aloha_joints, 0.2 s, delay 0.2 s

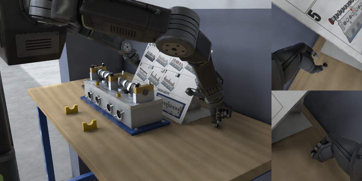R joints 75 42 -117 71 56 -19 48, 608 -265 15, 0 0 -100, 97 24 0, 2, tips 13 29 104, 14 49 105, 6 37 60, -8 34 53, -18 33 48. L joints 73 38 -105 53 111 -26 -25, 652 278 51, 0 0 -100, -88 47 0, 16, tips 13 -19 104, 13 -60 106, 6 -36 62, -9 -34 55, -18 -33 50. Torso joints 832. Base. Camera -124 -907 442, 50 82 -30, 85 -53 -3
[1.266, 0.665, -1.825, 0.931, 1.931, -0.457, -0.436, 0.20, 0.013, -0.019, 0.104, 0.013, -0.060, 0.106, 0.006, -0.036, 0.062, -0.009, -0.034, 0.055, -0.018, -0.033, 0.050, 1.308, 0.727, -2.048, 1.233, 0.973, -0.323, 0.844, 0.02, 0.013, 0.029, 0.104, 0.014, 0.049, 0.105, 0.006, 0.037, 0.060, -0.008, 0.034, 0.053, -0.018, 0.033, 0.048, 0.832, 0.000, 0.000, 0.000]

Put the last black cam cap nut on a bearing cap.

[1.118, 0.568, -1.579, 0.674, 2.102, -0.623, -0.944, 0.17, 0.013, -0.022, 0.104, 0.013, -0.057, 0.106, 0.005, -0.036, 0.063, -0.009, -0.034, 0.056, -0.018, -0.033, 0.049, 1.308, 0.727, -2.048, 1.233, 0.973, -0.323, 0.844, 0.00, 0.014, 0.038, 0.100, 0.015, 0.039, 0.101, 0.006, 0.037, 0.056, -0.008, 0.034, 0.051, -0.017, 0.033, 0.046, 0.832, 0.000, 0.000, 0.000]
